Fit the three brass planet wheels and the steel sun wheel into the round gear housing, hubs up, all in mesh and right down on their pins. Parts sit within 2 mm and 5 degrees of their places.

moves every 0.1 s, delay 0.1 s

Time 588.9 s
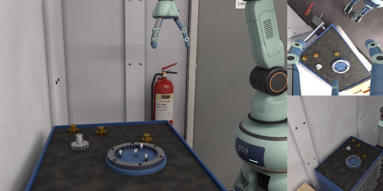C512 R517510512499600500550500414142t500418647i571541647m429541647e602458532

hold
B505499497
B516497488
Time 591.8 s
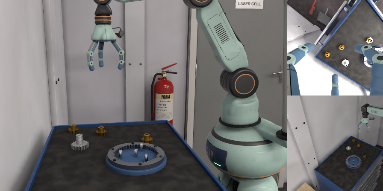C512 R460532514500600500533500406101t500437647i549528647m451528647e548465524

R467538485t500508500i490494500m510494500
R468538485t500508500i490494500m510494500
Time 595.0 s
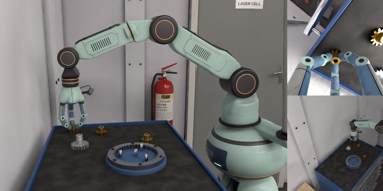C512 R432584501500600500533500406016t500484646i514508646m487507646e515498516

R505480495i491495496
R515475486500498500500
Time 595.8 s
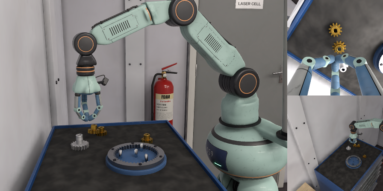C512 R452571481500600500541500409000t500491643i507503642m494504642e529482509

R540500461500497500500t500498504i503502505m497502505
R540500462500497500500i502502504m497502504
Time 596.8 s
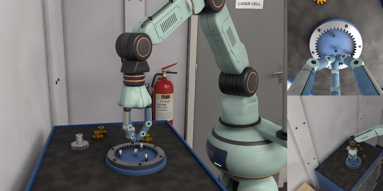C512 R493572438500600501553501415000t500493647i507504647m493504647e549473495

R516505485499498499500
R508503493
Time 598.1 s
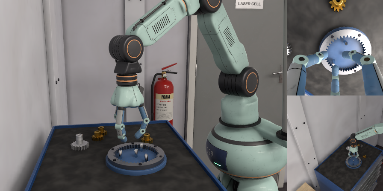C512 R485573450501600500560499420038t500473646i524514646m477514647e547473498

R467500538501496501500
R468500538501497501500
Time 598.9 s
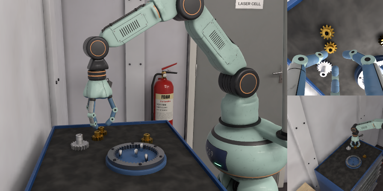C512 R459575481500600500568500427040t500472646i524514647m476514647e534477509

R495506505
R499503501
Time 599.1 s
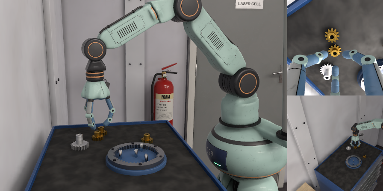C512 R457576483500600500569500427040t500472646i524514647m476514647e533479510

R500500500
hold
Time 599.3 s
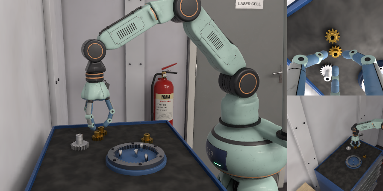C512 R457577484500600500569500427040t500472646i524514647m476514647e532479510

R500501500i499499500m501499500
R500505500t500504499i495497498m506497498
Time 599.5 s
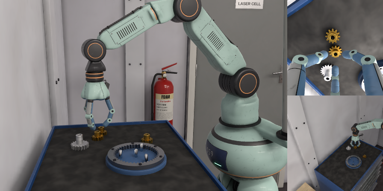C512 R457577484500600500569500427040t500472646i524514647m476514647e532479510

R501509500t500504500i496498500m504497500
R501513500t500504500i496498500m504498500
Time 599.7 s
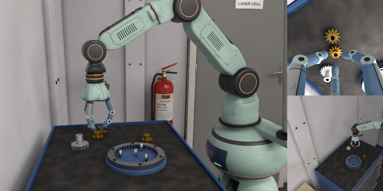C512 R457578484500600500569500427035t500474646i522513646m479513646e532479509

R500515500t500503501m503498501
R499512500t500504500i497498500m504498500
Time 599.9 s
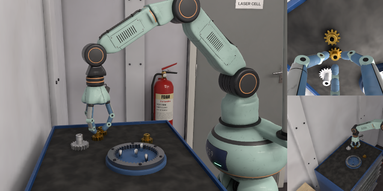C512 R458581484500600500569500427031t500476646i520512646m480511647e531480509

R500508500t500504500i496498500m504497500
R501504500t500505500m505497500
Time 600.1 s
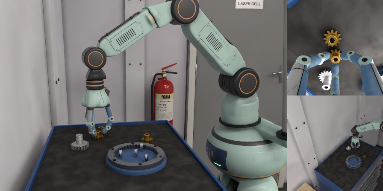C512 R457583484500600500569500427026t500478646i519511646m483510647e530481509

Rt500504500i497498500m504497500
Rt500504500i496498500m505497500
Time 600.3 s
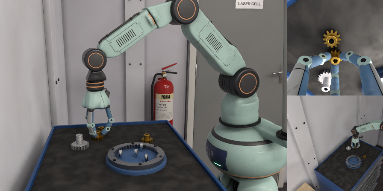C512 R458584484500600500569500427021t500481646i517510646m485509647e530481509

Rt500505500i496498500m500500499
Rt500501500i499499500m503499499
Rt500504498i495497497m507496496
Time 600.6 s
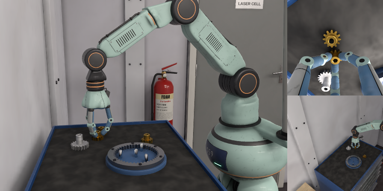C512 R458584484500600500569500427019t500483647i515509647m485508647e530481509

Rt500506496i492495495m511493494
R499498500m510494495
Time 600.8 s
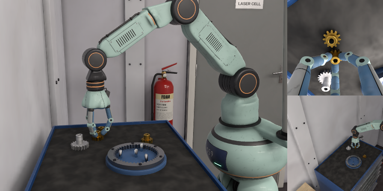C512 R458584484500600500569500427018t500483647i515509647m486508647e530481509

R500495500
R501488498
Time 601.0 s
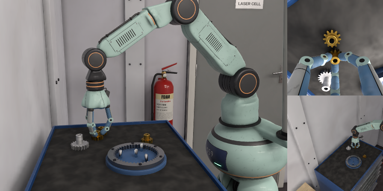C512 R457584484500600500569500427017t500483646i515509646m487507646e530481509

R504481495500499500500
R511477487500498500500
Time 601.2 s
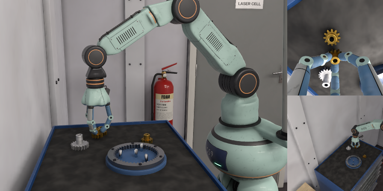C512 R458581483500600500569500428017t500483646i515508646m487507646e531480509

R520476477500496500500t500507497i491495496m510494495
R528482469501495499500t500508496i490495495m511493494
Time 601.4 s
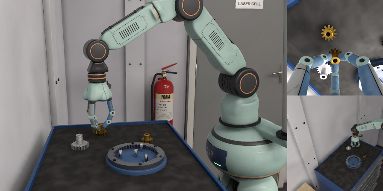C512 R461576479500600500570500429017t500483646i515508646m487507646e534478509

R532489464500495500500t500509496i489494494m512493493
R533495461500495500500
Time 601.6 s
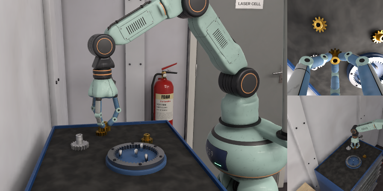C512 R467572472500600500573500432016t500483646i515508646m487507646e538475507

R534498461500495499500
R534500461500496499500
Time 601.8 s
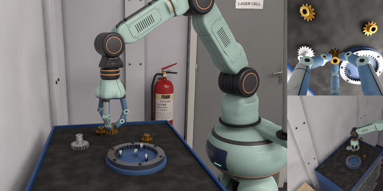C512 R474571463500600501576501435016t500483646i515508646m487507646e542473504

R533500461500496500500
R533500461500495500500
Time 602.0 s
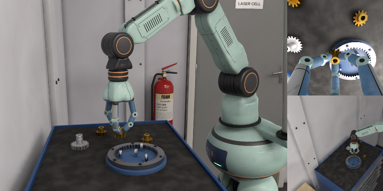C512 R481572454500600501577501437016t500483646i515508646m487507646e545473501

R534500462499495499500
R531501465499495499500
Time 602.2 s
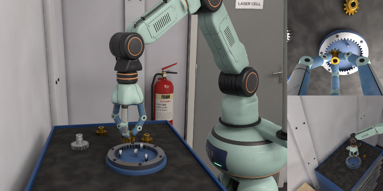C512 R488572446500600501580501440016t500483646i515508646m487507646e547472498

R527502470500495499500
R520504477500496500500
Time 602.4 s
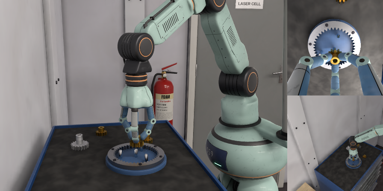C512 R495572438500600501582500443016t500483646i515508646m487507646e549472495

R513504485499497500500t500509496m511492494
R506502493
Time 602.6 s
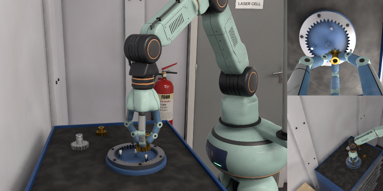C512 R499573433500600501584501445016t500483646i515508646m487507646e551473492

hold
R500500500
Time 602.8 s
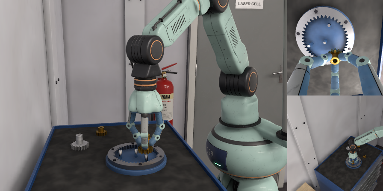C512 R499573432500600500584500446016t500483646i515508646m487507646e551473491

hold
R500500500
R501503499500502500500
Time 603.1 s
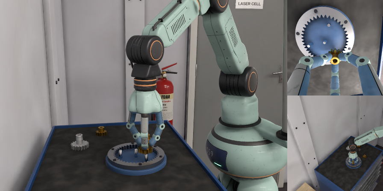C512 R499573432500600500584500446016t500483646i515508646m487507646e551473491

R502506499500503500500
R501507499
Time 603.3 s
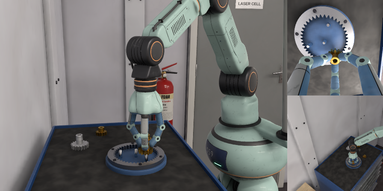C512 R500574432500600500583500444016t500483646i514508646m487507646e551473491

R501508500
R500509500
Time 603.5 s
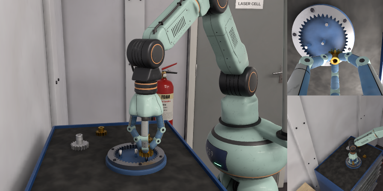C512 R500576432500600500583500444016t500483646i514508646m487507646e551474491

R500509500
R500508500
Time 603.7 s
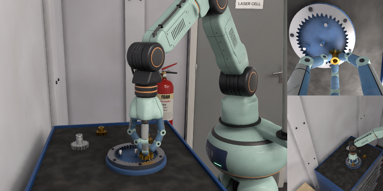C512 R500578432500600500583500444016t500483646i514508646m487507646e550474490

R500508500
R500507500
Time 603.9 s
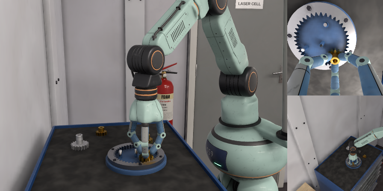C512 R500580432500600500583500444016t500483646i514508646m487507646e550475490

R500505500
hold
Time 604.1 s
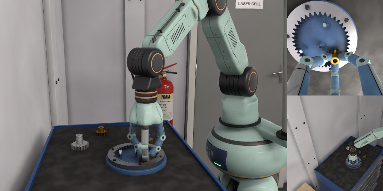C512 R500581432500600500583500444016t500483646i515508646m487507646e549475489

hold
Rt500507497i492496496m508494496
R500499500t500502499i497499499m503498499
R500493500t500499500i501501500m499501500
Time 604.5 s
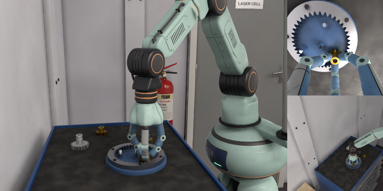C512 R500581432500600500583500444016t500483646i515508646m487507646e549476489

R500486502i501500500
R500482515500496500500t500498500i502501500m498501500
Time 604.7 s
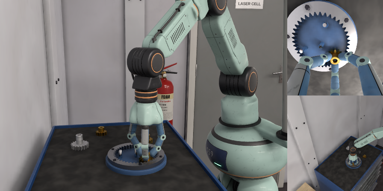C512 R500580432500600500583500444018t500482646i515509646m486508647e549475489

R499483531500492500500t500496500i504502500m497502500
R499488544500490500500t500491500i507504500m490506500
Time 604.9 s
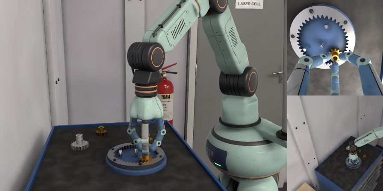C512 R500577434500600500584500446019t500482646i516509646m486508647e551473492

R499494552500489499500t500492500i507504500
R499498554500489499500
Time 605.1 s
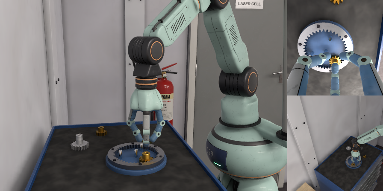C512 R500574444500600500588500452026t500478646i519511646m483510647e553469498

R499500553501490500500i503502501
R499502551501490500500
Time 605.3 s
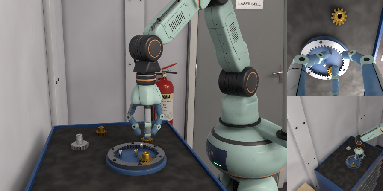C512 R500573455501600499591499459037t500473646i523513646m477513647e556465504

R500504544501490500500
R500507533501492500500
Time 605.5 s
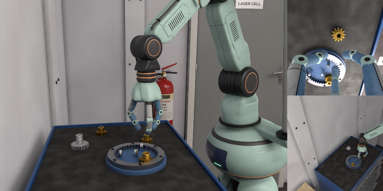C512 R500574467500600499594500466039t500473646i524514647m476514647e558463510

R499509519501494500500t500499500
R500506508
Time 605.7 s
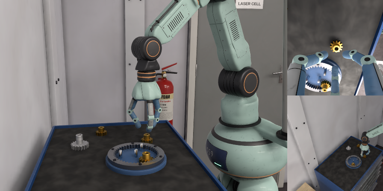C512 R500575475500600500596500472040t500473646i524514647m476514647e560462513

R500502502
hold
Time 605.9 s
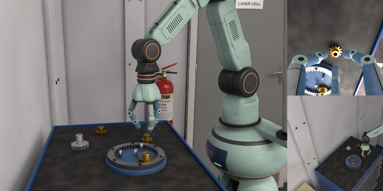C512 R500577477500600500597500475040t500472646i524514647m476514647e559462513

R500500500
R500501500i499499500m501500500
R500505500t500503499i495497498m505497498
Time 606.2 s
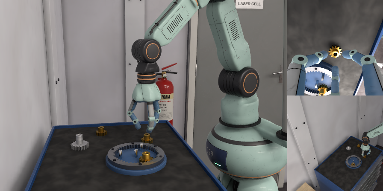C512 R500577477500600500597500475040t500472646i524514647m476514647e559462513

R501510500t500504501i495497500m504498500
R501514500m504498500
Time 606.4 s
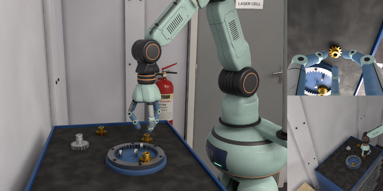C512 R500578477500600500597500475039t500472646i523513647m477514646e559462513

R500515500t500503501i497498501m503498501
R500512500t500505500i496498500m504498500
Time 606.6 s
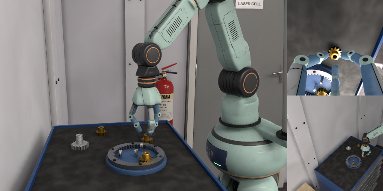C512 R501581477500600501597500475032t500475647i520512647m479512646e557463512

R500508500t500506500i495497500m504498500
Rt500506500i495497500m504497500
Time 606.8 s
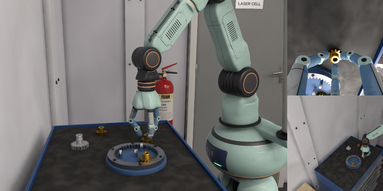C512 R501583477500600501597500475028t500477647i519511647m481511647e556463511

R500501500t500506500i495497500m504497500
Rt500506500i495497500m504497500
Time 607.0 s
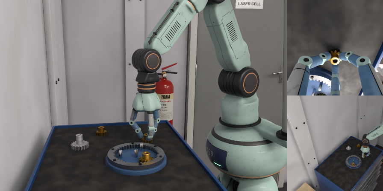C512 R501584477500600501597500475022t500481647i516509647m483510647e555464511

Rt500502499i498499499m501500499
Rt500504497i494496496m505497497
